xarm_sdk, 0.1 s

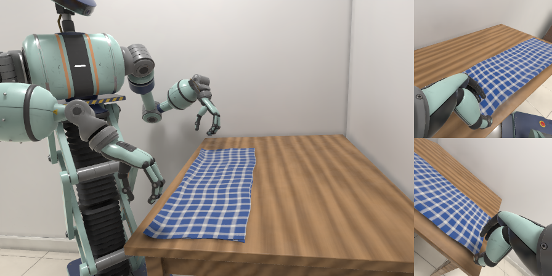R 570 -4 840, 4 -2 -100, 64 76 1, 40, tips 15 19 125, 21 74 125, 4 74 125, -12 75 122. L 170 427 851, -5 -51 -86, -83 -46 32, 40, tips 15 -19 124, 21 -75 125, 4 -74 125, -13 -75 122. Camera 1162 -198 1117, -81 53 -25, 56 83 -8
right.set_servo_cartesian([569.9, -4.0, 840.3, 179.2, 2.7, 139.9])
right.set_gripper_position(350)
right.move_thumb(15.1, 19.4, 124.6)
right.move_index(21.0, 73.9, 125.3)
right.move_middle(3.9, 74.0, 125.3)
right.move_ring(-12.1, 75.0, 122.1)
left.set_servo_cartesian([170.3, 427.0, 850.8, 159.8, -23.5, -52.7])
left.set_gripper_position(355)
left.move_thumb(15.1, -19.2, 124.3)
left.move_index(21.1, -74.6, 124.9)
left.move_middle(3.9, -74.0, 125.1)
left.move_ring(-12.7, -74.5, 121.7)

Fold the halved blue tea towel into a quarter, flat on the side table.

right.set_servo_cartesian([557.8, 13.2, 844.5, 179.7, 2.4, 146.9])
right.set_gripper_position(353)
right.move_thumb(15.3, 19.4, 124.6)
right.move_index(21.0, 73.8, 125.3)
right.move_middle(3.8, 74.0, 124.9)
right.move_ring(-12.1, 75.1, 122.0)
left.set_servo_cartesian([194.0, 419.9, 842.1, 164.2, -23.6, -59.9])
left.set_gripper_position(357)
left.move_thumb(15.1, -18.7, 124.3)
left.move_index(21.1, -74.5, 124.9)
left.move_middle(3.9, -73.8, 125.0)
left.move_ring(-12.7, -74.7, 121.8)
